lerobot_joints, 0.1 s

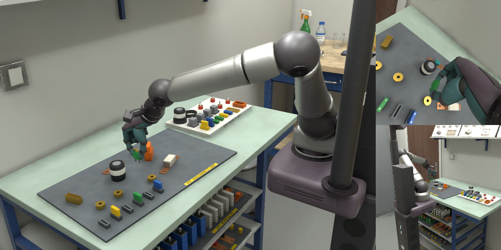R joints -93 44 -67 95 23 36 32, 478 348 117, 0 0 -100, 100 -6 0, 14, tips 15 26 124, 15 65 125, 7 45 63, -10 42 56, -22 42 51. Torso joints 658. Base. Camera -256 1037 654, 56 -72 -41, -80 -60 -4
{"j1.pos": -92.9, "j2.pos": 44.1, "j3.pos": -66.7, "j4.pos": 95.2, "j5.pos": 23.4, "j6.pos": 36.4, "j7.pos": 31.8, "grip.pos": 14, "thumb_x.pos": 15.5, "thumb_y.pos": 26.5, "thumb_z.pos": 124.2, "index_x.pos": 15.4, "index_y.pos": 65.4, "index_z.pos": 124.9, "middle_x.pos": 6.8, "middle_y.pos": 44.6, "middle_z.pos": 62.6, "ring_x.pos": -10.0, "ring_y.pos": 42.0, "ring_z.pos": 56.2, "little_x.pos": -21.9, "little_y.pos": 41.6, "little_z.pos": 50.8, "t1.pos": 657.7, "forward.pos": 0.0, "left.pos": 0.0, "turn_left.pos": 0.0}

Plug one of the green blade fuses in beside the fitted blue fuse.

{"j1.pos": -87.1, "j2.pos": 38.9, "j3.pos": -65.6, "j4.pos": 100.6, "j5.pos": 24.1, "j6.pos": 31.0, "j7.pos": 22.6, "grip.pos": 0, "thumb_x.pos": 16.0, "thumb_y.pos": 40.8, "thumb_z.pos": 120.1, "index_x.pos": 17.3, "index_y.pos": 52.0, "index_z.pos": 121.0, "middle_x.pos": 6.8, "middle_y.pos": 44.6, "middle_z.pos": 62.5, "ring_x.pos": -10.4, "ring_y.pos": 41.5, "ring_z.pos": 56.8, "little_x.pos": -21.6, "little_y.pos": 41.5, "little_z.pos": 50.6, "t1.pos": 657.5, "forward.pos": -0.1, "left.pos": 0.0, "turn_left.pos": 0.0}
